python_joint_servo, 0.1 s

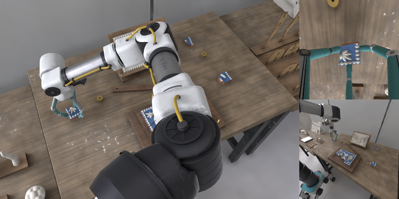R joints 70 39 -100 93 71 -69 -75, 576 -188 51, 0 0 -100, -70 72 0, 51, tips 0 -29 199, 29 18 199, -27 16 199. Torso joints 528. Base. Camera -50 -49 997, 40 -37 -84, -68 -74 0
arm.servo_j([1.218, 0.674, -1.745, 1.623, 1.246, -1.200, -1.307])
arm.gripper.move(0.051)
arm.move_thumb(0.000, -0.029, 0.199)
arm.move_index(0.029, 0.018, 0.199)
arm.move_middle(-0.027, 0.016, 0.199)
torso.move(0.528)
base.move(0.000, 0.000, 0.000)

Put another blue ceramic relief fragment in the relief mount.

arm.servo_j([1.244, 0.799, -1.739, 1.810, 1.232, -1.246, -1.251])
arm.gripper.move(0.036)
arm.move_thumb(0.000, -0.014, 0.195)
arm.move_index(0.007, 0.004, 0.192)
arm.move_middle(-0.006, 0.004, 0.193)
